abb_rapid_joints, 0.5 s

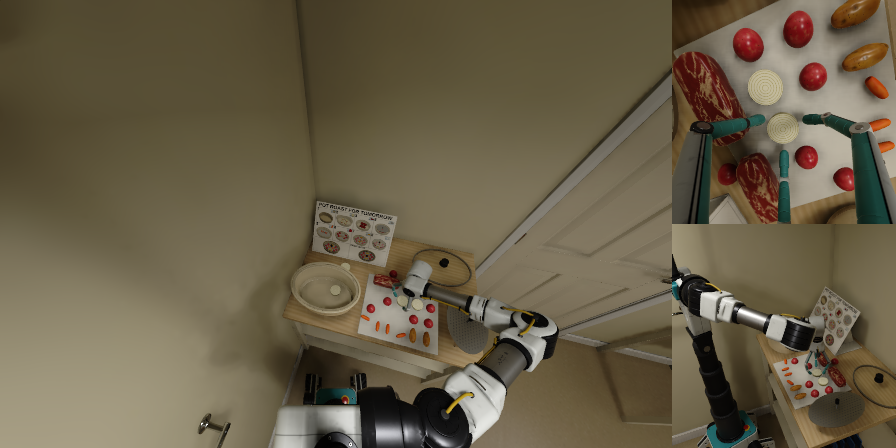R joints 72 63 -106 112 69 -65 -59, 472 -332 41, -1 0 -100, -40 92 0, 65, tips 0 -39 199, 33 19 199, -33 20 199. Torso joints 538. Base. Camera 49 -11 1195, 61 0 -79, 0 -100 -1
MoveAbsJ [72.2,62.9,-105.5,111.9,69.2,-64.9,-58.9], vmax, fine, tool0;
g_MoveTo 64.9;
Set_thumb [0.0,-39.2,199.1];
Set_index [33.3,19.5,199.2];
Set_middle [-33.5,19.7,199.3];
Set_torso [537.8];
Set_base [0.0,0.0,0.0];

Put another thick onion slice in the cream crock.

MoveAbsJ [70.6,62.0,-105.8,110.1,68.2,-63.3,-59.1], vmax, fine, tool0;
g_MoveTo 71.5;
Set_thumb [0.0,-41.8,199.1];
Set_index [36.0,20.9,199.2];
Set_middle [-36.2,21.1,199.3];
